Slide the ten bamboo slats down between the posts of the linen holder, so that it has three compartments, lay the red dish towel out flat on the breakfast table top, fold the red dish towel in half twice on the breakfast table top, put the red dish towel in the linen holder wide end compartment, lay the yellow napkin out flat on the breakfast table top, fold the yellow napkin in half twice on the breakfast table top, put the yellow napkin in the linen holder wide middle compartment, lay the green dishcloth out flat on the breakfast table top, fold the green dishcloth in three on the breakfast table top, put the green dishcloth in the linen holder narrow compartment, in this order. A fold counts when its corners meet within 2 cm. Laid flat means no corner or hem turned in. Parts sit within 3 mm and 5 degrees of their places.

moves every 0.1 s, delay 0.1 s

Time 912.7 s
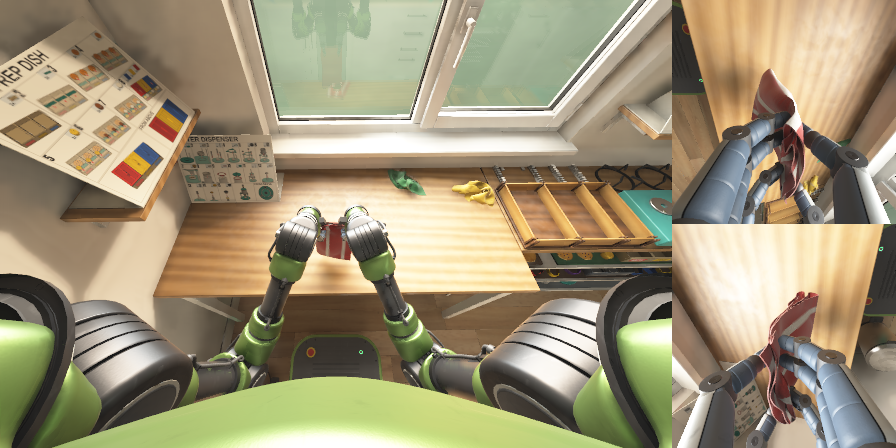C558 R507652343485594530497530405001t500483645i512502648m488500647e552654249 L485652343516594530497470595000t500517645i512499647m488499647e444654247 E500558

R501469540 L498469540
R500471537 L498472537499500500500
R500472535 L499473536
R499474534500500500500 L499474534
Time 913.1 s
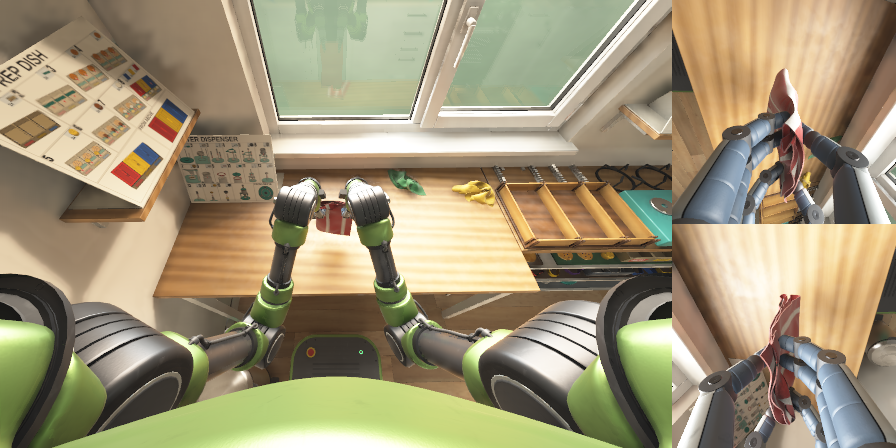C558 R507643356484595527498527404001t500483645i512502648m488500647e544652266 L485642356516595527498473596000t500517645i512499647m488499647e452652264 E500558

R499477535 L500476532
R499480534499500500500 L499479531
R500483532 L498482529500500500500
R500486526 L498486525
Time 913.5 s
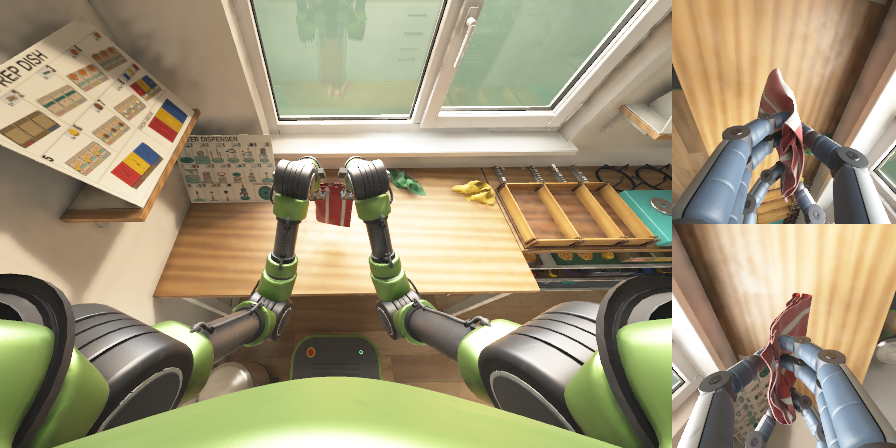C558 R507635367485595527498527404001t500483645i512502648m488500647e539647278 L485635366516595526498474596000t500517645i512499647m488499647e456648277 E500558

R500490519 L498490519
R500494511 L499494511500500500500
hold
hold
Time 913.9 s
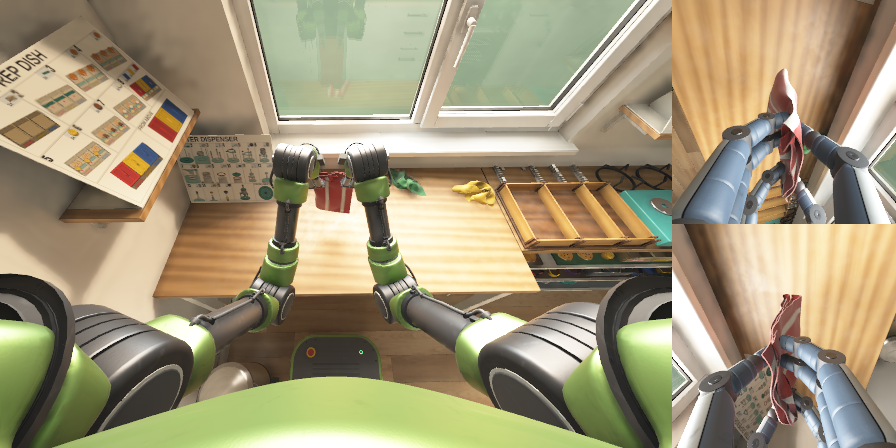C558 R507632374485595526498526403001t500483645i512502648m488501647e538644285 L484632373516595526498474596000t500517645i512499647m488499647e457644284 E500558

hold
hold
R500499499
hold
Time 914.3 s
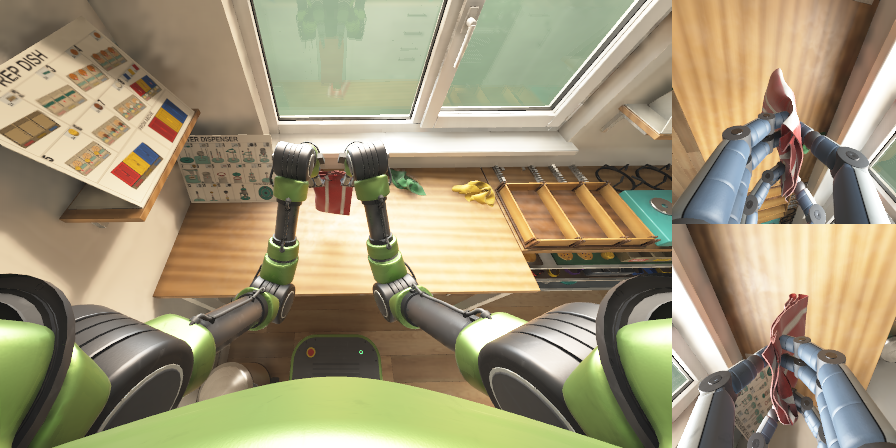C558 R507632375485595526498526403001t500483645i512502648m488501647e538643286 L484631374516595526498474596000t500517645i512499647m488499647e457644285 E500558

hold
hold
hold
hold
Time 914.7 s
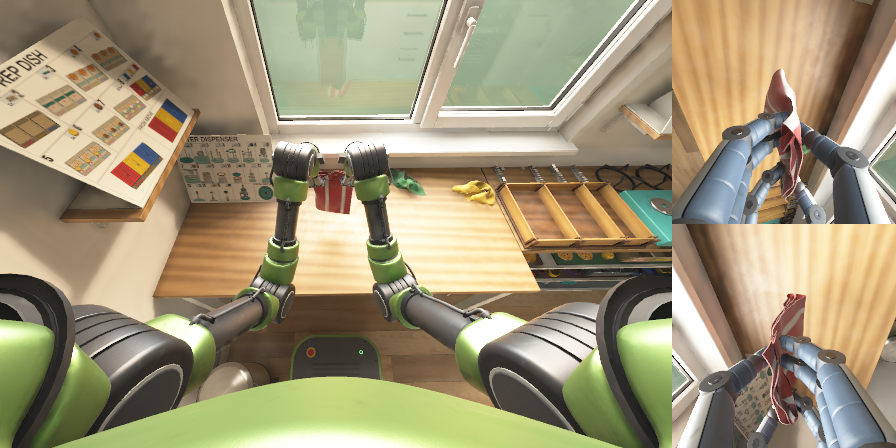C558 R507632375485595526498526403001t500483645i512502648m488501647e537643286 L484631374516595526498474596000t500517645i512499647m488499647e457644285 E500558

hold
hold
hold
hold
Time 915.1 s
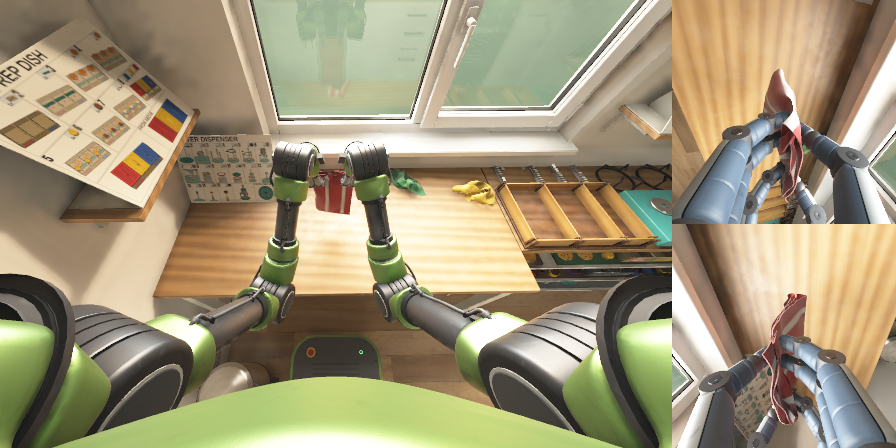C558 R507632375485595526498526404001t500483645i512502648m488501647e537643286 L484631374516595526498474596000t500517645i512499647m488499647e457644285 E500558

hold
hold
hold
hold
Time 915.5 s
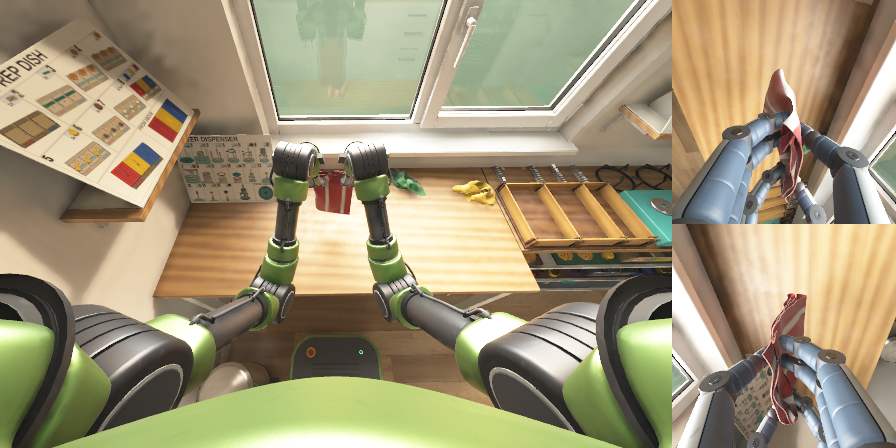C558 R507632375485595526498526404001t500483645i512502648m488501647e537643286 L484631374516595526498474596000t500517645i512499647m488499647e457644285 E500558

hold
hold
B500497500
B500492500
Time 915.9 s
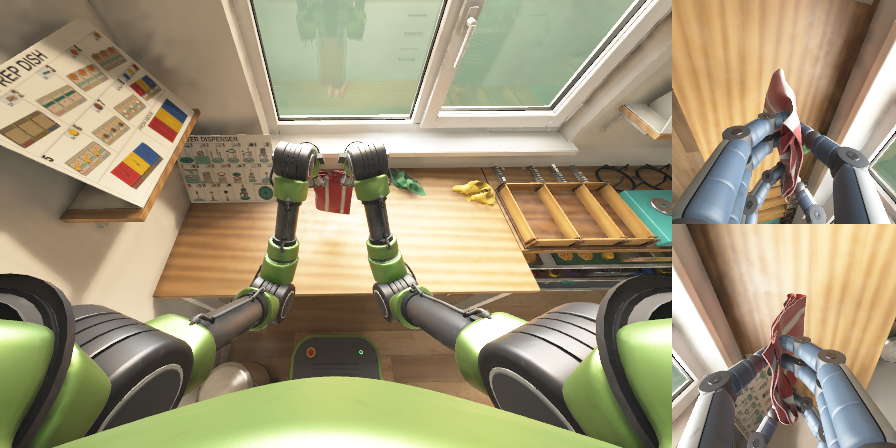C558 R507632375485595526498526403001t500483645i512502648m488501647e537643286 L484631374516595526498474596000t500517645i512499647m488499647e457644285 E500558

B500486500
B501481500
B501476501
B501470501
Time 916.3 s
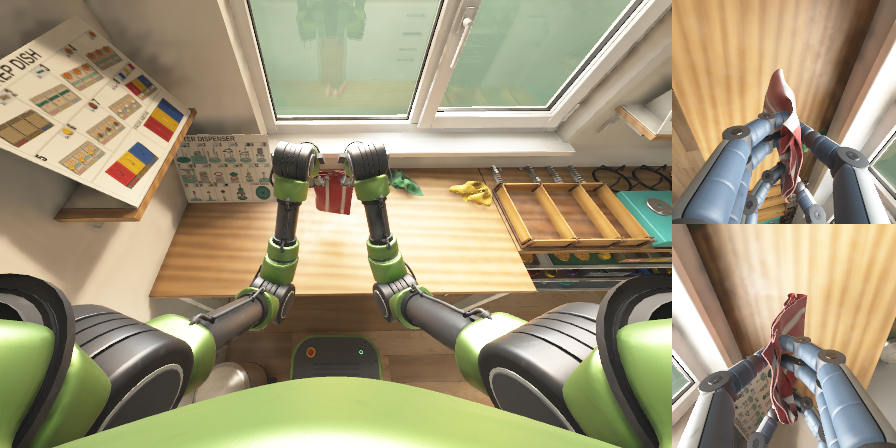C558 R507631375485595526498526404001t500483645i512502648m488501647e538643286 L485631374516595526498474596000t500517645i512499647m488499647e458644285 E500558

B501465501
B502461500
B502456500
B501451501
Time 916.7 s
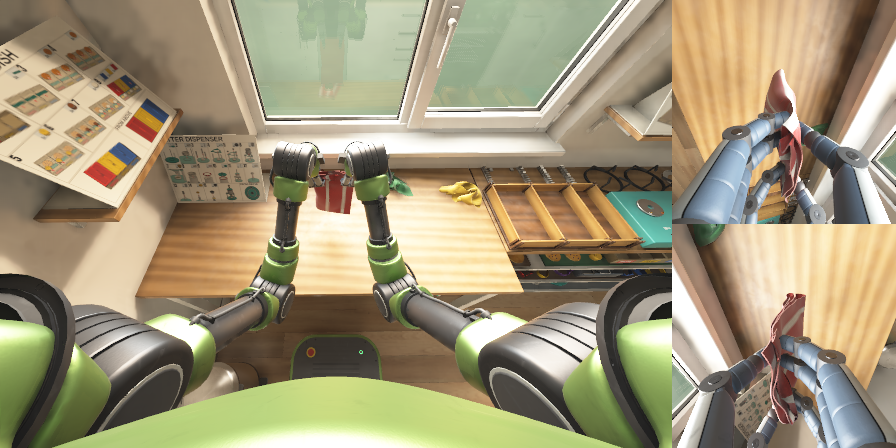C558 R507632375485595526498526403001t500483645i512502648m488501647e540643286 L485631374516595526498474596000t500517645i512499647m488499647e460644285 E500558

B501447501
B502444501
B502440501
B502436501
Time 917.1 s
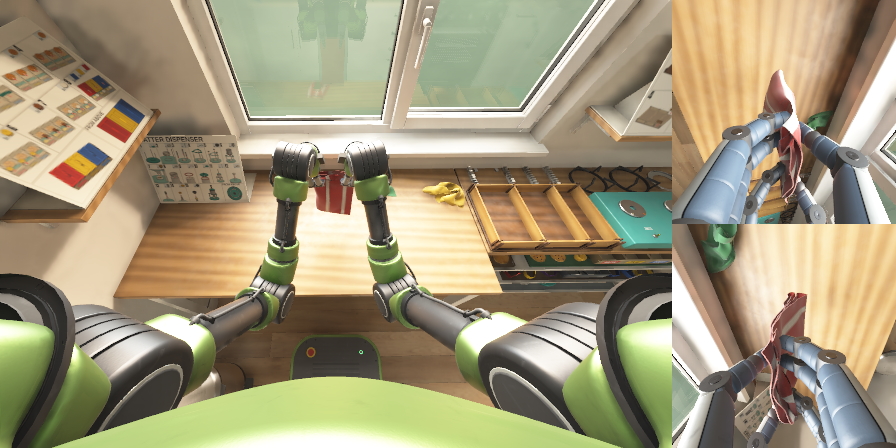C558 R507631375485595526498526404001t500483645i512502648m488501647e538643286 L484631374516595526498474596000t500517645i512499647m488499647e457644285 E500558

B502433501
B503431501
B503429501
B502427501
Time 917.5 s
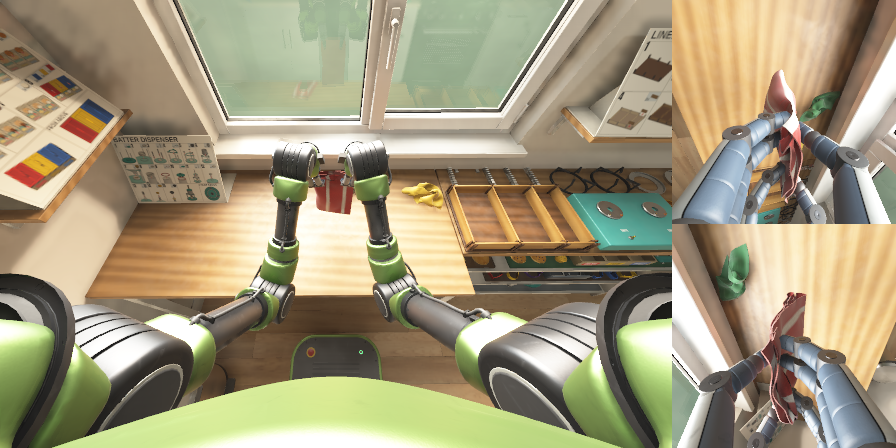C558 R507632375485595526498526403001t500483645i512502648m488501647e538643286 L484631374516595526498474596000t500517645i512499647m488499647e457644285 E500558

B502425501
B502424501
B503423501
B503423501
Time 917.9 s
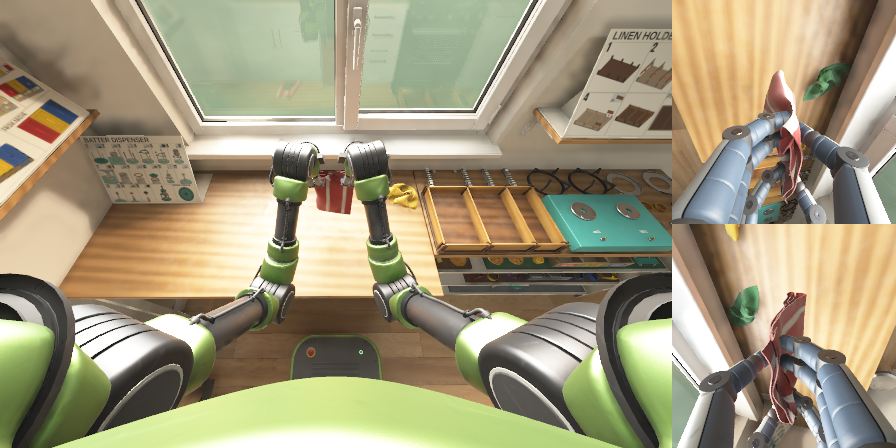C558 R507631375485595526498526404001t500483645i512502648m488501647e538643286 L484631374516595526498474596000t500517645i512499647m488499647e457644285 E500558

B503423501
B502423501
B502424501
B503425501
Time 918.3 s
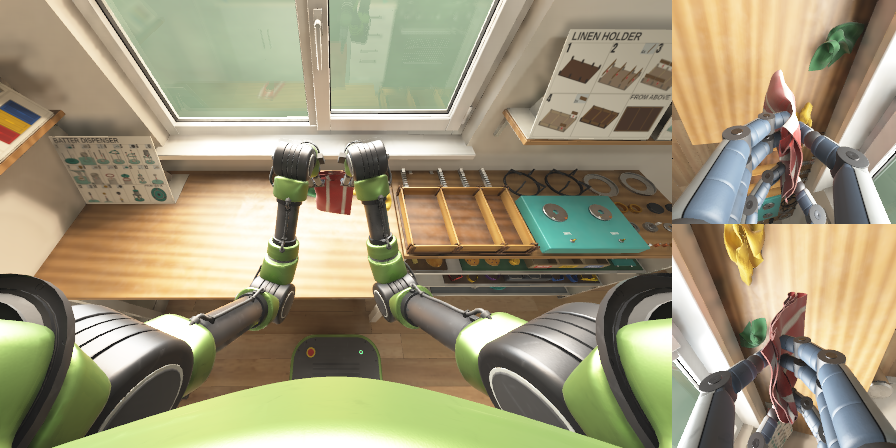C558 R507632375485595526498526403001t500483645i512502648m488501647e537643286 L484631374516595526498474596000t500517645i512499647m488499647e457644285 E500558

B503427501
B502429501
B502432501
B502434501
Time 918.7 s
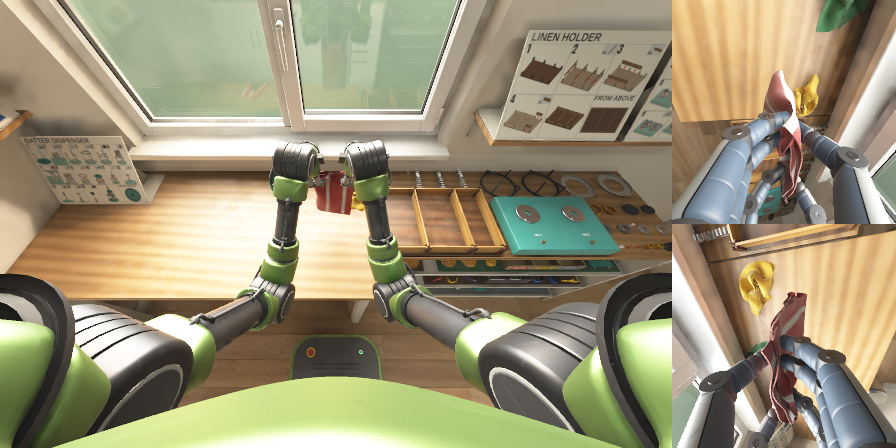C558 R507632375484595526498526403001t500483645i512502648m488501647e537643286 L484631374515595526498474596000t500517645i512499647m488499647e457644285 E500558

B502437501
B502441501
B502445501
B502449501
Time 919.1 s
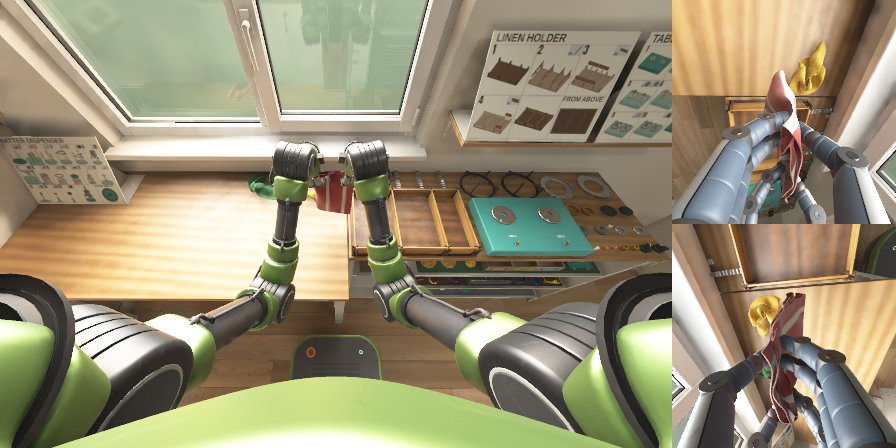C558 R507631375484595526498526404001t500483645i512502648m488501647e537643286 L484631374515595526498474596000t500517645i512499647m488499647e456644285 E500558

B502453501
B502457501
B501461501
B501467500
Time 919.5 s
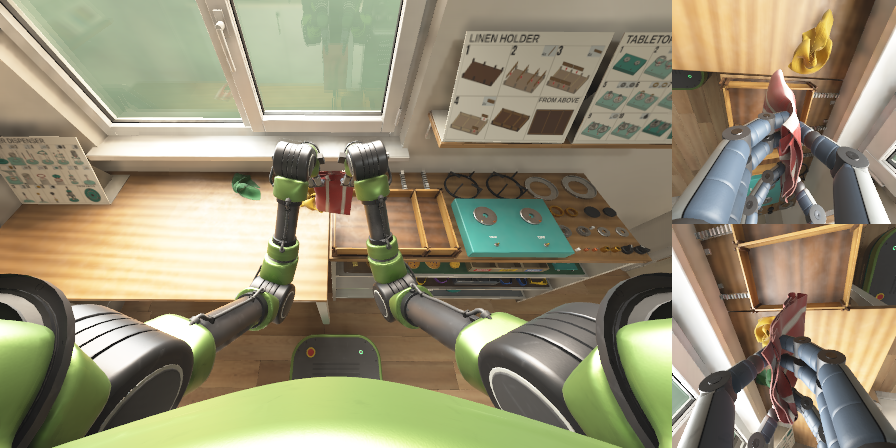C558 R507632375484595526498526403001t500483645i512502648m488501647e537643286 L484631374515595526498474596000t500517645i512499647m488499647e456644285 E500558

B501472500
B501477500
L497500499 B500482501
B500488500
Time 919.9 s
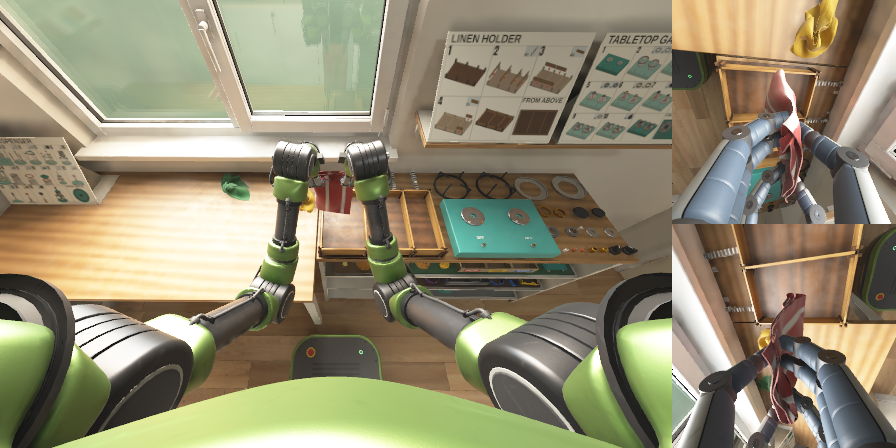C558 R507631375484595526498526404001t500483645i512502648m488501647e537643286 L484631374515595526498474596000t500517645i512499647m488499647e456644285 E500558

hold
hold
hold
hold
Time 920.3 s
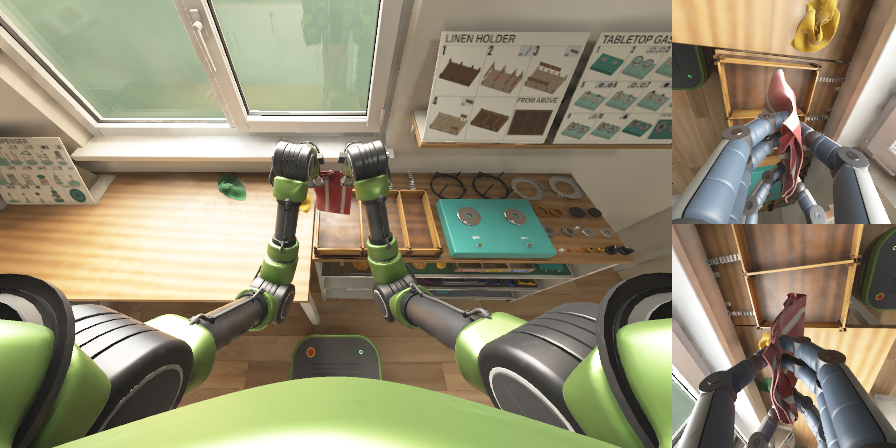C558 R507632375484595526498526404001t500483645i512502648m488501647e537643286 L484631374515595526498474596000t500517645i512499647m488499647e456644285 E500558

hold
hold
hold
hold
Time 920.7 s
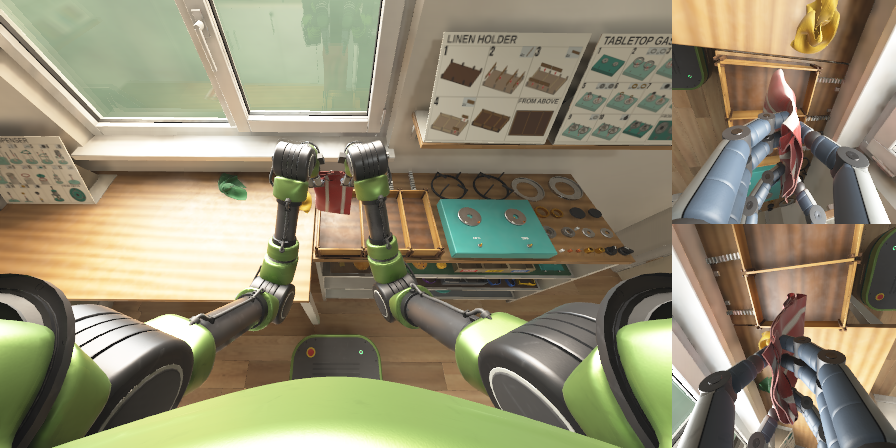C558 R507632375485595526498526403001t500483645i512502648m488501647e538643286 L484631374516595526498474596000t500517645i512499647m488499647e457644285 E500558

hold
R502499507 L502499507
R506500517 L505499517
R510501530501501500500 L508499529501500500500
